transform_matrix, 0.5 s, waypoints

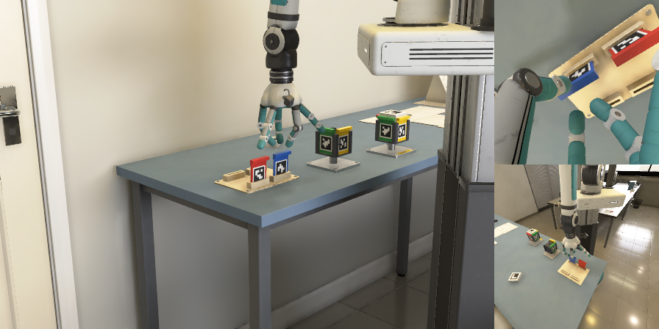R 344 -181 929, -1 0 -100, 75 -66 -1, 29, tips 0 -23 147, 111 -36 131, 13 18 147, -13 18 146, -113 -36 129. Base. Camera 277 1360 1292, 10 -96 -27, -100 -10 -2
matrix: 0.657 0.754 -0.007 0.344 0.754 -0.657 0.001 -0.181 -0.003 -0.006 -1.000 0.929; gripper: 0.029; thumb: 0.000 -0.023 0.147; index: 0.111 -0.036 0.131; middle: 0.013 0.018 0.147; ring: -0.013 0.018 0.146; little: -0.113 -0.036 0.129
base: 0.000 0.000 0.000

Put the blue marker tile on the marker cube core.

matrix: 0.656 0.755 -0.002 0.344 0.755 -0.656 0.004 -0.180 0.002 -0.004 -1.000 0.921; gripper: 0.028; thumb: 0.000 -0.022 0.147; index: 0.113 -0.036 0.129; little: -0.113 -0.037 0.129
